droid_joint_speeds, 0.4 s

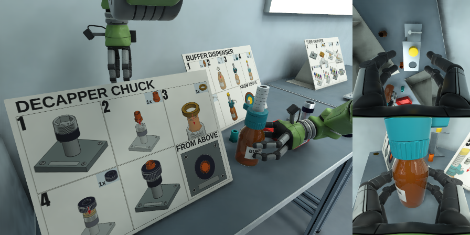R joints 60 -26 40 42 115 -141 12, 312 -186 64, 45 87 -20, 89 -46 -1, 61, tips 18 -39 147, 18 38 146, -18 38 146, -18 -39 145. L joints -14 35 27 41 134 128 -60, 631 63 211, 0 0 -100, 88 -47 0, 64, tips 18 40 147, 18 -40 147, -18 -39 146, -18 40 146. Torso joints 835. Base. Camera 36 292 402, 71 -53 -46, -58 -81 3

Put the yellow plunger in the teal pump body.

[0.00, -0.02, 0.01, 0.03, 0.03, -0.03, 0.04, 0.63, 0.000, 0.000, 0.000, 0.000, 0.000, 0.000, 0.000, 0.000, 0.000, 0.000, 0.000, 0.000, -0.02, 0.17, -0.35, -0.06, 0.23, -0.38, 0.25, 0.65, 0.000, -0.021, -0.001, 0.000, 0.023, -0.001, 0.000, 0.023, -0.001, 0.000, -0.022, 0.001, -0.006, 0.000, 0.000, 0.000]
